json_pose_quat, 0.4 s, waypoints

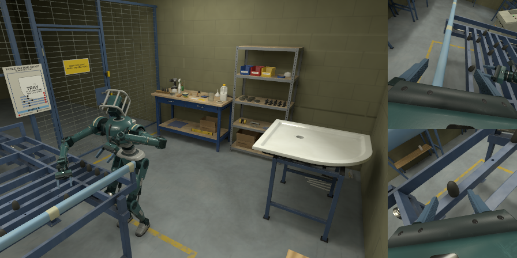R 639 11 87, 49 66 -57, 80 -60 -1, 71. L 493 278 319, 85 -9 -52, -10 -99 1, 110. Base. Camera 1512 1528 1141, -82 -43 -37, -46 89 0
{"right": {"position": [0.639, 0.011, 0.087], "rotation": [0.212, -0.793, -0.395, -0.412], "gripper": 0.071}, "left": {"position": [0.493, 0.278, 0.319], "rotation": [0.029, 0.872, -0.043, 0.487], "gripper": 0.110}, "base": [0.000, 0.000, 0.000]}

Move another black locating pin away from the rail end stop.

{"right": {"position": [0.644, 0.018, 0.077], "rotation": [0.211, -0.793, -0.395, -0.412], "gripper": 0.065}, "left": {"position": [0.492, 0.278, 0.320]}, "base": [0.000, 0.000, -0.001]}
